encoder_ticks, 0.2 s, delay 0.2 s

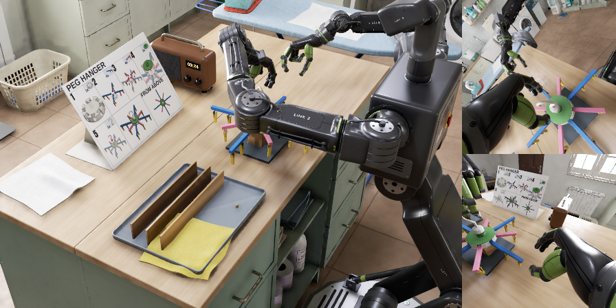R joints 90 80 -91 110 -78 39 -156, 482 -277 171, 0 51 -86, 98 15 9, 38, tips 15 20 124, 24 73 125, 7 74 125, -9 40 66, -21 39 60. L joints 92 13 -76 67 115 -82 -53, 492 -44 220, 0 1 -100, 32 95 1, 52, tips 15 -13 124, 24 -80 125, 7 -81 125, -10 -40 66, -22 -39 59. Torso joints 432. Base. Camera -228 1393 1162, 40 -69 -60, -87 -50 0
3068,2961,1016,3299,1155,2496,276,38,15,20,124,24,73,125,7,74,125,-9,40,66,-21,39,60,3098,2190,1183,2809,3361,1114,1445,52,15,-13,124,24,-80,125,7,-81,125,-10,-40,66,-22,-39,59,432,0,0,2048

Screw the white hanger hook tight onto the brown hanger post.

3073,2962,1020,3297,1159,2505,275,39,15,20,124,24,73,125,7,74,125,-9,41,66,-21,39,59,3183,2303,1061,3075,3156,1365,2075,52,15,-13,125,24,-80,125,7,-80,126,-10,-40,66,-21,-39,58,427,0,0,2048
